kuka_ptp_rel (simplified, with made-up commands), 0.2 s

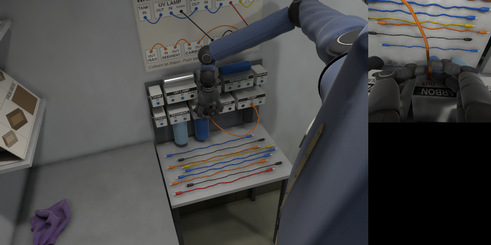R joints 73 74 -99 90 -63 -9 66, 642 -706 933, 5 -7 -100, 78 63 0, 1, tips 0 -14 159, 15 6 161, -15 13 161. Torso joints 936. Base. Camera 155 474 1883, 38 -70 -61, -91 -41 -9

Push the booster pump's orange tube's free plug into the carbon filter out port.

PTP_REL {A1 -0.03, A2 0.22, A3 0.06, A4 0.33, A5 0.36, A6 -0.23, A7 0.02}
GRIP(0.0)
SET_thumb({thumb_x 0.0, thumb_y -3.4, thumb_z 2.8})
SET_index({index_x 0.0, index_y 5.4, index_z 2.6})
SET_middle({middle_x 0.0, middle_y 4.0, middle_z 2.6})
